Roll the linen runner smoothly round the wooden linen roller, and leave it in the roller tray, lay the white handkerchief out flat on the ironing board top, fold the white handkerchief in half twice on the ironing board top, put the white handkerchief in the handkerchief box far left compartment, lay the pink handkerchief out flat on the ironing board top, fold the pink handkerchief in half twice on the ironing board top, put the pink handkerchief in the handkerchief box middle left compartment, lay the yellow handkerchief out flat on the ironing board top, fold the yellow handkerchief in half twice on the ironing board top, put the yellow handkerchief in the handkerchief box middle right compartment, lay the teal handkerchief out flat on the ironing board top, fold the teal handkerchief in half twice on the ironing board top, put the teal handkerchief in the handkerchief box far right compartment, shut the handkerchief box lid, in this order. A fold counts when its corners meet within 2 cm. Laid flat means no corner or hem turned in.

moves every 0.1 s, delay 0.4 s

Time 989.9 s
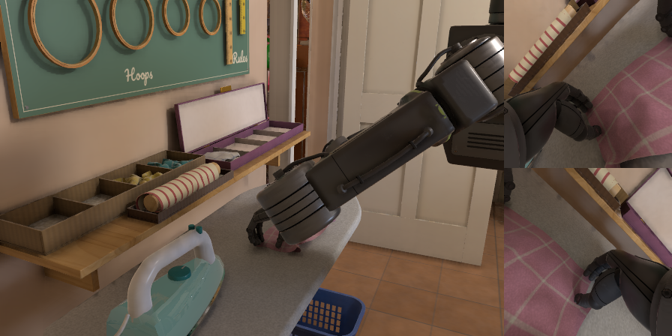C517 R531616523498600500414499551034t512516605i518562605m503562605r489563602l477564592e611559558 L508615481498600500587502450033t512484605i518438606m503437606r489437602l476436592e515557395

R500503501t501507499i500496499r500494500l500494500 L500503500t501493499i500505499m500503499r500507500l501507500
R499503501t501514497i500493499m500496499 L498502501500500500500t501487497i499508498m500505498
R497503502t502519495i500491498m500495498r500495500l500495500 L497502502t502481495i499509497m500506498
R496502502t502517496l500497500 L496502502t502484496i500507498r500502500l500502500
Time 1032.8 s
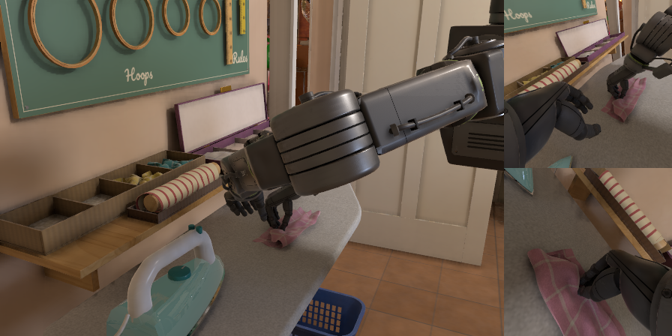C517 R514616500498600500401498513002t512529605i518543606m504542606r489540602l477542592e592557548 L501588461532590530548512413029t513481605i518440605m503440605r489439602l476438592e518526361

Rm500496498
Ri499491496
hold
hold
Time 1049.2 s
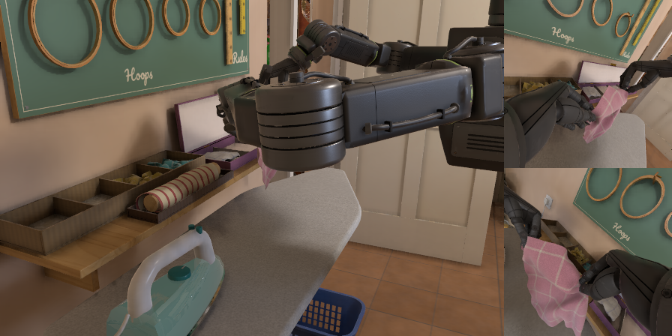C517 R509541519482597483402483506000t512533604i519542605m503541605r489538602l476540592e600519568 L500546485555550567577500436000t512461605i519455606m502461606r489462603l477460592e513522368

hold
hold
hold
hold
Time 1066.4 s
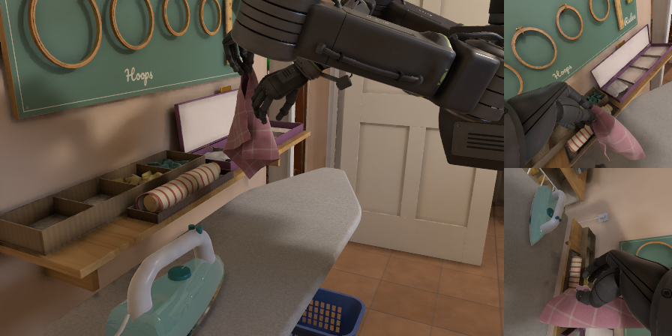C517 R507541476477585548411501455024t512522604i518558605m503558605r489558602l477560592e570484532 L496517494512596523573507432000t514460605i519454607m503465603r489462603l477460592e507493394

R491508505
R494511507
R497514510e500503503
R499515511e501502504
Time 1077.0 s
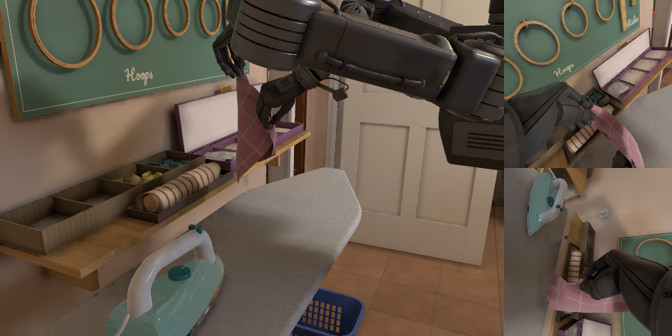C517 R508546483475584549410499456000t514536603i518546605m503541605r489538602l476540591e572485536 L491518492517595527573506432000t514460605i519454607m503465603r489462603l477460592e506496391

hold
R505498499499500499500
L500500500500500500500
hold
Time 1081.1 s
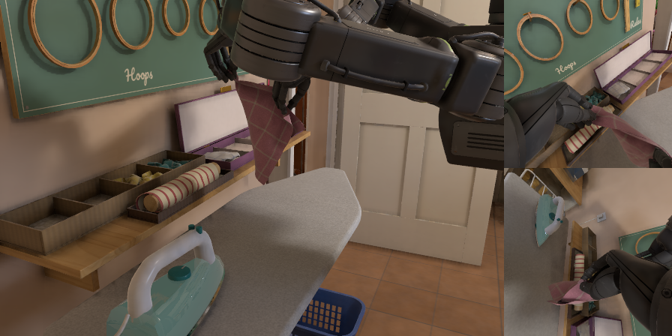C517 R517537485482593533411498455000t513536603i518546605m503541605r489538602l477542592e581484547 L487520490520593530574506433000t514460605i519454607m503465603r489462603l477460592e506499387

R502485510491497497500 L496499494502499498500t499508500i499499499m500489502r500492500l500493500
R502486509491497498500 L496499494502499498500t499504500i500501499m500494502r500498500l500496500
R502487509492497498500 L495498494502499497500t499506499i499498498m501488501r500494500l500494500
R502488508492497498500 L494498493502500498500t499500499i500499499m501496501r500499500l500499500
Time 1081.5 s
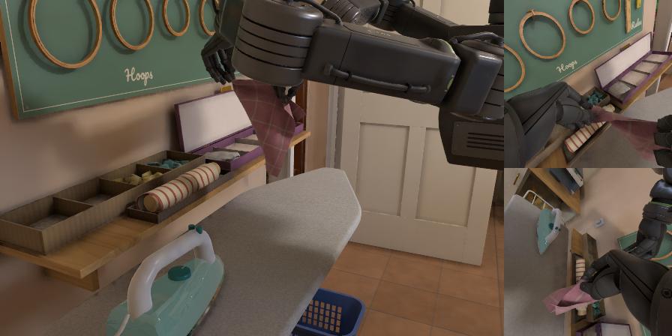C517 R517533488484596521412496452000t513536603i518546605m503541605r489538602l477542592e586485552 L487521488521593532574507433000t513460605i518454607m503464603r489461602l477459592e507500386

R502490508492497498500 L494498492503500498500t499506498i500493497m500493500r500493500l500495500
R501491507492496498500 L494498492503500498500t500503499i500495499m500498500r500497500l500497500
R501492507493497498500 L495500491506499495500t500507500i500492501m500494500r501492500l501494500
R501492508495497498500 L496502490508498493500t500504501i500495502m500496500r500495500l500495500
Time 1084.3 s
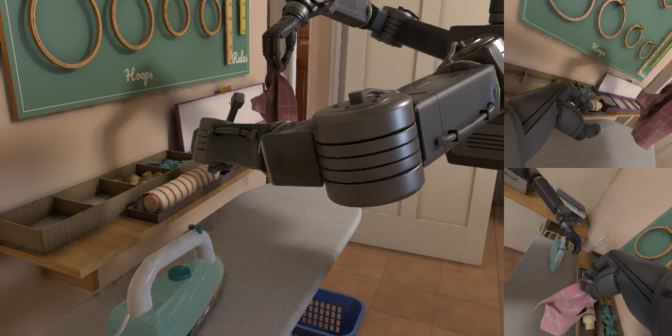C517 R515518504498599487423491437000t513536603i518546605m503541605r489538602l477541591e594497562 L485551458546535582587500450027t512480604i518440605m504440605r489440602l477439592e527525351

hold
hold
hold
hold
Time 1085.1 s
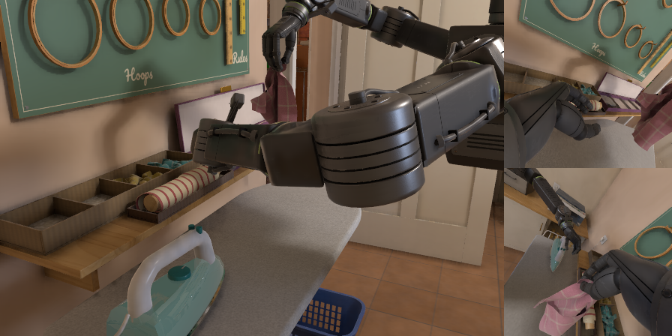C517 R515518504498599487423491437000t513536603i518546605m503541605r489538602l477541591e594497562 L485551458546535581587500450027t512480604i518440605m504440605r489440602l477439592e527525351

hold
hold
hold
hold
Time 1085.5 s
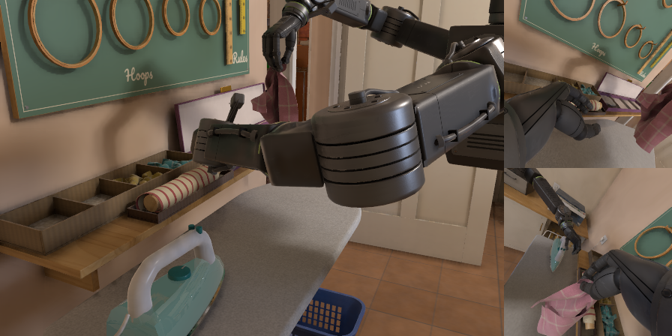C517 R515518504498599487423491437000t513536603i518546605m503541605r489538602l477541591e594497562 L485551458546535581587500450027t512480604i518440605m504440605r489440602l477439592e527525351

hold
hold
hold
hold
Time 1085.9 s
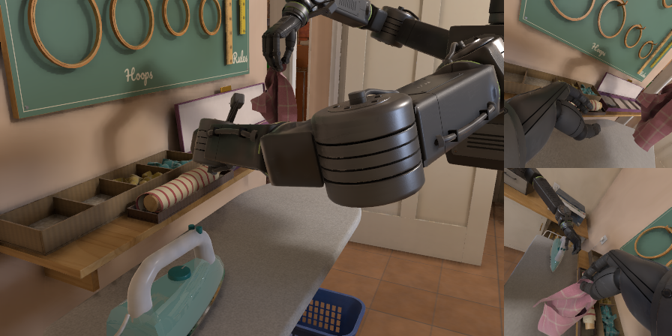C517 R515518504498599487423491437000t513536603i518546605m503541605r489538602l477541591e594497562 L485551458546535581587500450027t512480604i518440605m504440605r489440602l477439592e527525351

hold
hold
hold
hold
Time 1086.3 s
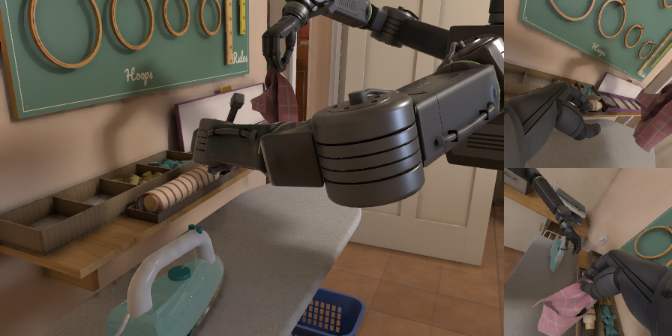C517 R515518504498599487423491437000t513536603i518546605m503541605r489538602l477541591e594497562 L485551458546535581587500450027t512480604i518440605m504440605r489440602l477439592e527525351

hold
hold
hold
hold
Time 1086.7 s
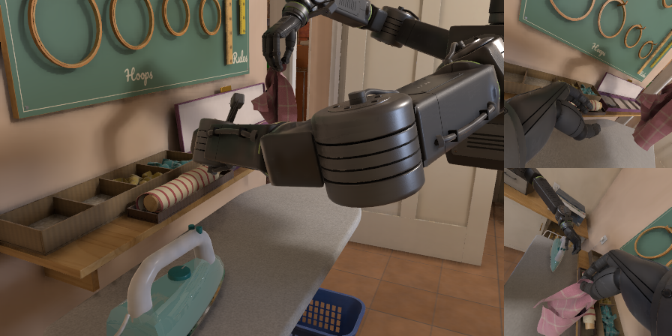C517 R515518504498599487423491437000t513536603i518546605m503541605r489538602l477541591e594497562 L485551458546535581587500450027t512480604i518440605m504440605r489440602l477439592e527525351

hold
hold
hold
hold
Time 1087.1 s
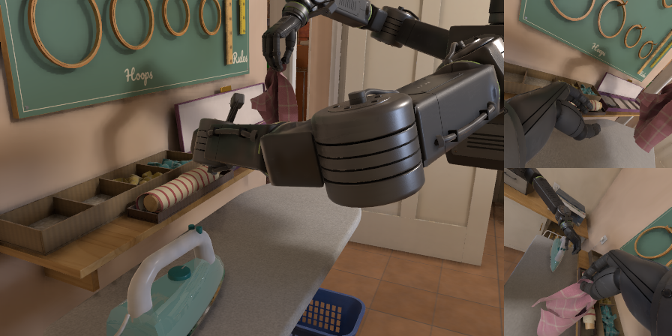C517 R515518504498599487423491437000t513536603i518546605m503541605r489538602l477541591e594497562 L485551458546535581587500450027t512480604i518440605m504440605r489440602l477439592e527525351

hold
hold
hold
hold
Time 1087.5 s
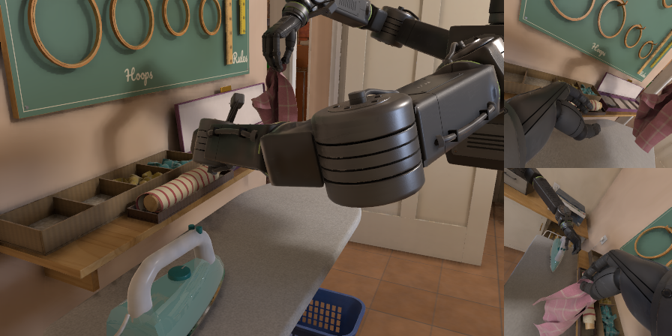C517 R515518504498599487423491437000t513536603i518546605m503541605r489538602l477541591e594497562 L485551458546535581587500450027t512480604i518440605m504440605r489440602l477439592e527525351

hold
hold
hold
hold
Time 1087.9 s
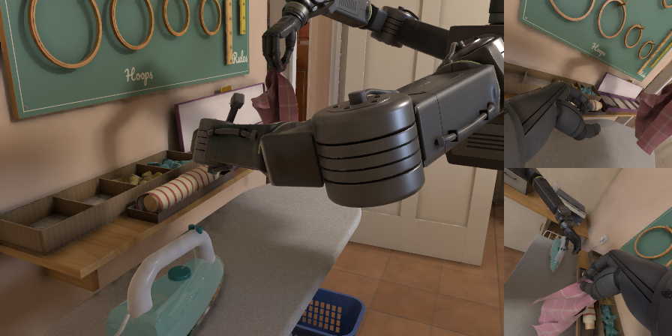C517 R515518504498599487423491437000t513536603i518546605m503541605r489538602l477541591e594497562 L485551458546535581587500450027t512480604i518440605m504440605r489440602l477439592e527525351

hold
hold
hold
hold
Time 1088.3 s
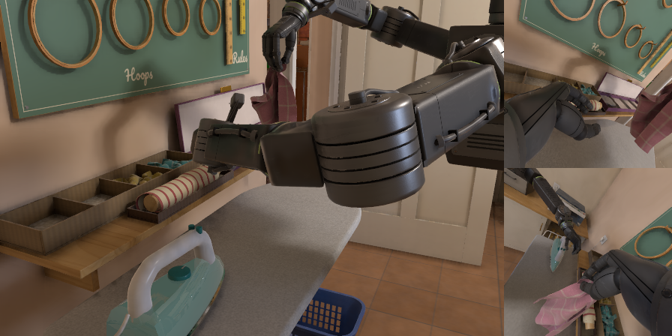C517 R515518504498599487423491437000t513536603i518546605m503541605r489538602l477541591e594497562 L485551458546535581587500450027t512480604i518440605m504440605r489440602l477439592e527525351

hold
hold
hold
hold
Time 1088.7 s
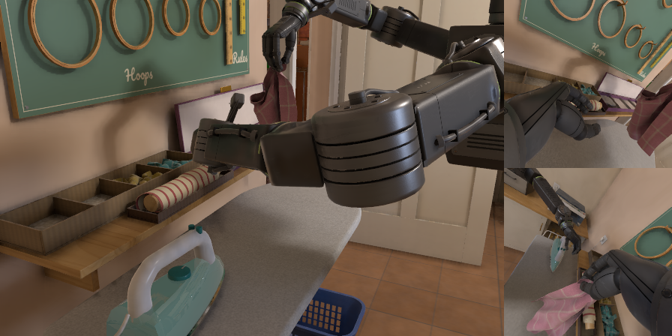C517 R515518504498599487423491437000t513536603i518546605m503541605r489538602l477541591e594497562 L485551458546535581587500450027t512480604i518440605m504440605r489440602l477439592e527525351

hold
hold
hold
hold
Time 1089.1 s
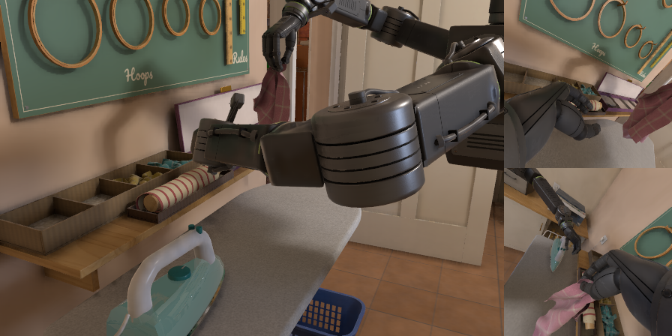C517 R515518504498599487423491437000t513536603i518546605m503541605r489538602l477541591e594497562 L485551458546535581587500450027t512480604i518440605m504440605r489440602l477439592e527525351

hold
hold
hold
hold
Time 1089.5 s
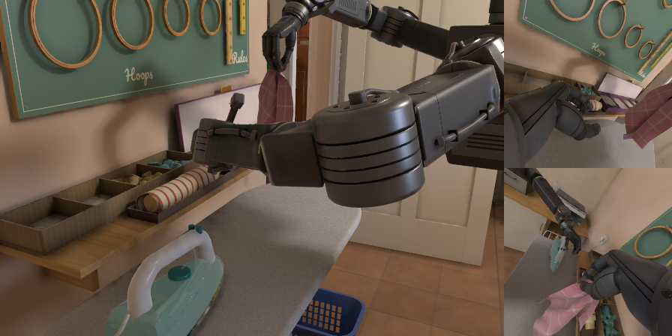C517 R515518504498599487423491437000t513536603i518546605m503541605r489538602l477541591e594497562 L485551458546535581587500450027t512480604i518440605m504440605r489440602l477439592e527525351

hold
hold
hold
hold
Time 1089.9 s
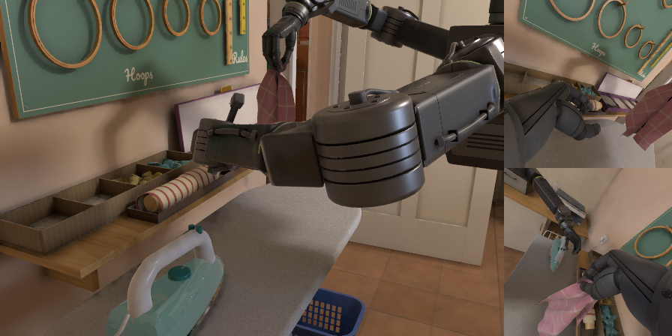C517 R515518504498599487423491437000t513536603i518546605m503541605r489538602l477541591e594497562 L485551458546535581587500450027t512480604i518440605m504440605r489440602l477439592e527525351

hold
hold
hold
hold
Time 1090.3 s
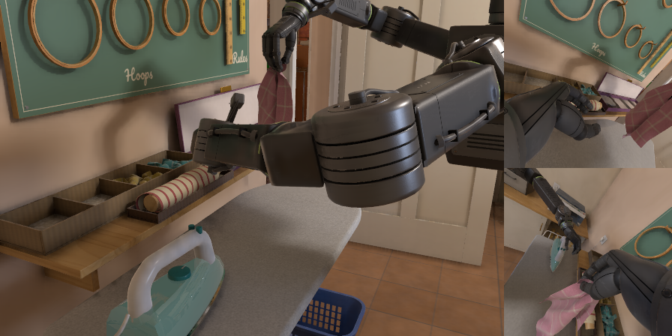C517 R515518504498599487423491437000t513536603i518546605m503541605r489538602l477541591e594497562 L485551458546535581587500450027t512480604i518440605m504440605r489440602l477439592e527525351

hold
hold
hold
hold
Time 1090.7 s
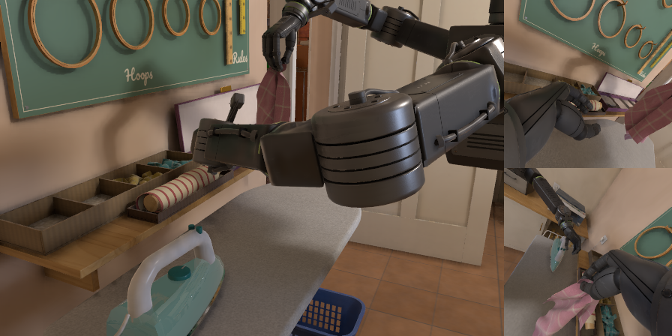C517 R515518504498599487423491437000t513536603i518546605m503541605r489538602l477541591e594497562 L485551458546535581587500450027t512480604i518440605m504440605r489440602l477439592e527525351

hold
hold
hold
hold
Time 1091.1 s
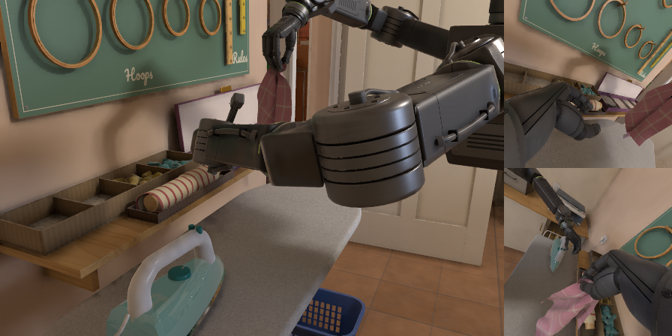C517 R515518504498599487423491437000t513536603i518546605m503541605r489538602l477541591e594497562 L485551458546535581587500450027t512480604i518440605m504440605r489440602l477439592e527525351

hold
hold
L506500501496503504500
L511499502492506509500
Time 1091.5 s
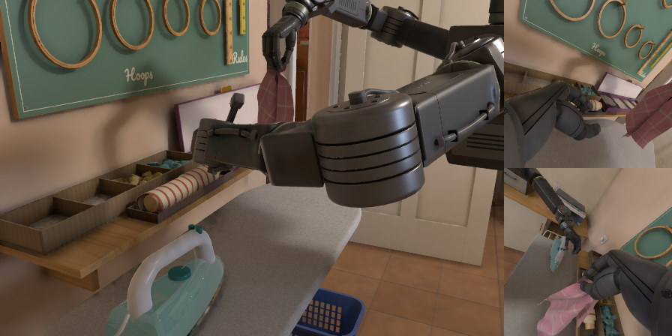C517 R515518504498599487423491437000t513536603i518546605m503541605r489538602l477541591e594497562 L485551458546535581587500450027t512480604i518440605m504440605r489440602l477439592e527525351

L515498504489509512500
L517497505487510514500
L516498505486510514500
L516498505486511515500
L515498505486511515500
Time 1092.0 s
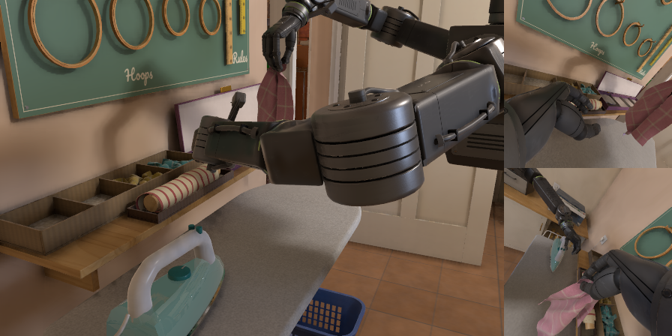C517 R515518504498599487423491437000t513536603i518546605m503541605r489538602l477541591e594497562 L486551459547538579586501449027t512480604i518440605m504440605r489440602l477439592e527524351

L516498506487511515500
L516498508487510515500
L516498509487510515500
L517498509486510515500
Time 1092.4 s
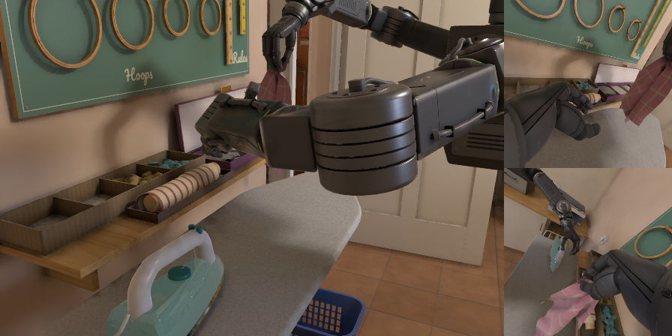C517 R515518504498599487423491437000t513536603i518546605m503541605r489538602l477541591e594497562 L491550460548556568579506439027t512480604i518441605m504440605r489440602l477439592e526522351

L517498509486510515500e489494511
L518499509486510515500e488493513
Re502497500 L517499510486510515500
L517499511486511514500
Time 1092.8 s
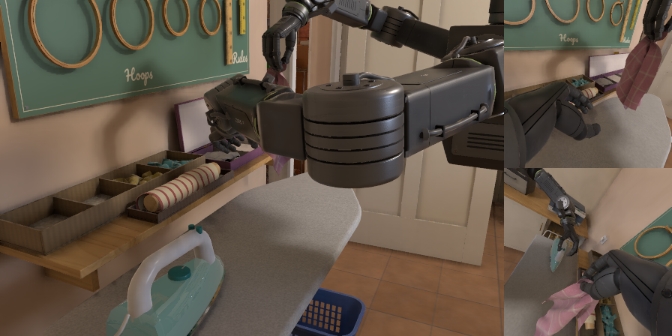C517 R515518504498599487423491437000t513536603i518546605m503541605r489538602l477541591e594497562 L496550462545572554571508430027t512480604i518440605m504440605r489440602l477439592e523521354

L516499511487511515500
L516500511487511515500
L516500512487510515500
L517499512486510515500
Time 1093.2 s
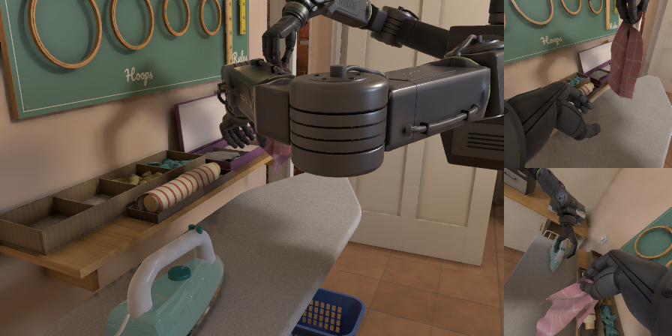C517 R515518504498599487423491437000t513536603i518546605m503541605r489538602l477541591e594496562 L501550464537585537562508422027t512480604i518441605m504440605r489440602l477439592e520519357

L518499512487510515500
L518499512489510516500
L518500511492510517500
L518500510494510517500
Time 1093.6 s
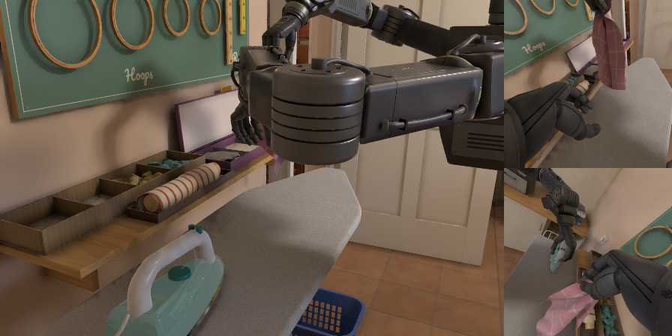C517 R515518504498599487423491437000t513536603i518546605m503541605r489538602l477541591e594496562 L505550467527594521551505414027t512480604i518441605m504440605r489440602l477439592e515518363

L519501510495510518500
L519502511496510518500
L518503513496510518500
L518504514496510518500
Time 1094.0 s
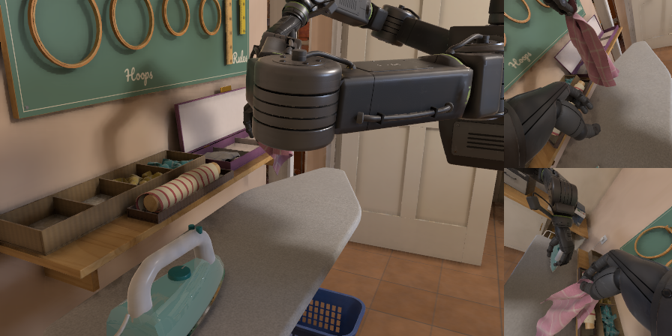C517 R515518504498599487423491437000t513536603i518546605m503541605r489538602l477541591e594496562 L509550470512599507541501409027t512480604i518440605m504440605r489440602l477439592e511516371

L518504514496510518500
L518503514496510518500e491494530
L518503515496510518500e491490531
L518503515496510518500e492482532
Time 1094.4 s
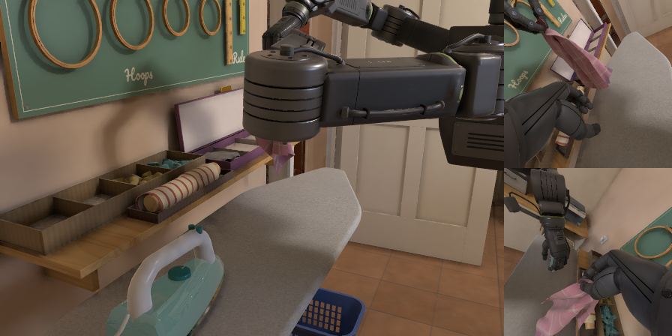C517 R515518504498599487423491437000t513536603i518546605m503541605r489538602l477541591e594496562 L515551474491600501530504405027t512480604i518441605m504440605r489440602l477439592e507515379

L519503515496509518500e493478534
L519504515496510518500e495475536
L519504515496510518500e497474538
L517504516496510518500e500472540
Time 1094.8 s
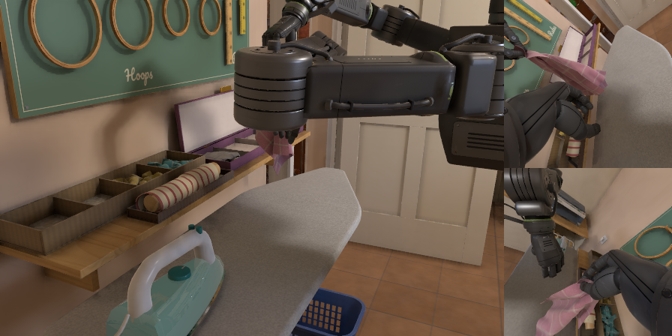C517 R515518504498599487423491437000t513536603i518546605m503541605r489538602l477541591e594496562 L519551478475597499520504402027t512480604i518440605m504440605r489440602l477439592e505514386

L515504517497509518500e502471542
L514505519498508518500e505472545
L513505521499507517500e507473547
L511506523500506517500e510474548
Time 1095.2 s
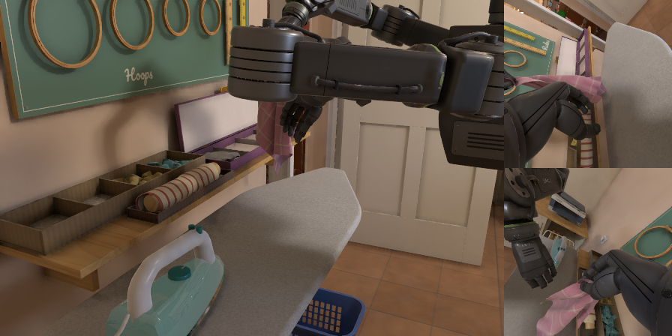C517 R515518505498599487423491437000t513536603i518546605m503541605r489538602l477541591e594496562 L523552483457590498509503400027t512480604i518440605m504440605r489440602l477439592e503507397

L509506523500506517500e513475547
L505508522500506517500e515477544
L501508519501506516500e516479538
L497510514501504511500e513484527
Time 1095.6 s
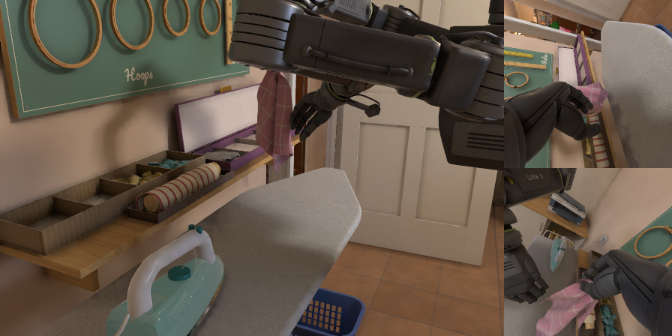C517 R515518504498599487423491437000t513536603i518546605m503541605r489538602l477541591e594496562 L527553489440580501500501400027t512480604i518440605m504440605r489440602l477439592e504499410

L493511509e509488517
L490512504500501503500e506490508
L487512500e505490504
L490510498e504492501
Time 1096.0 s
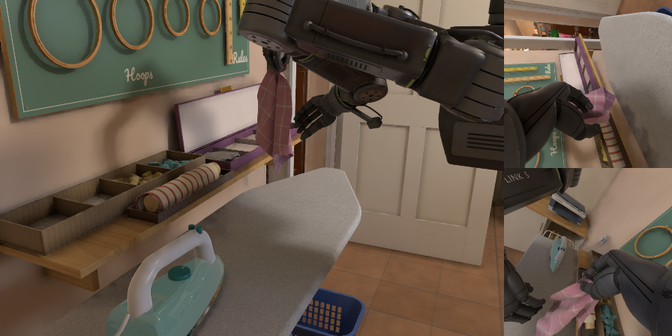C517 R515518505498599487423491437000t513536603i518546605m503541605r489538602l477541591e594496562 L528555496427568505494500400027t512480604i518440605m504440605r489440602l477439592e508491424

hold
hold
hold
hold
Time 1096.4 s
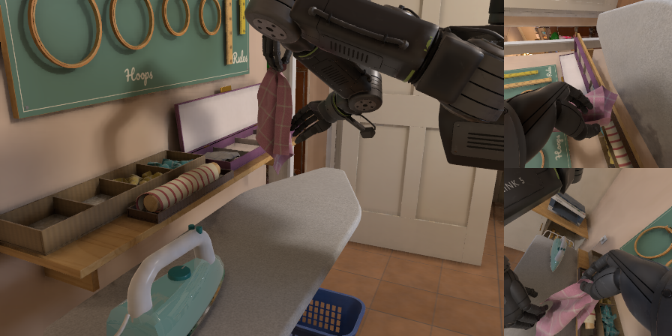C517 R515518505498599487423491437000t513536603i518546605m503541605r489538602l477541591e594496562 L525558498423564506492500400027t512480604i518441605m504440605r489440602l477439592e511488429

L497503500
L494505501
L491508501
L490509500
L490509500
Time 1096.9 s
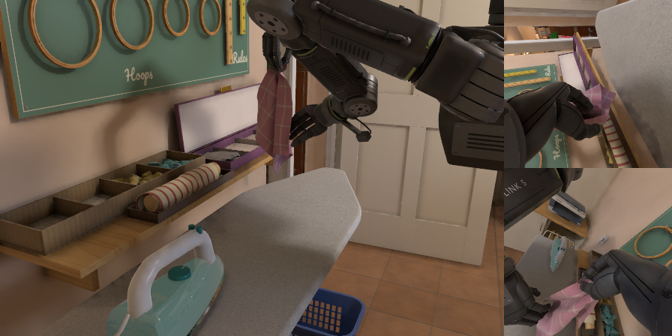C517 R515518505498599487423490437000t513536603i518546605m503541605r489538602l477541591e594496562 L524559498423564506492500400027t512480604i518441605m504440605r489440602l477439592e512486429

L491508500
L491508501
L492508500
L494506500500500499500
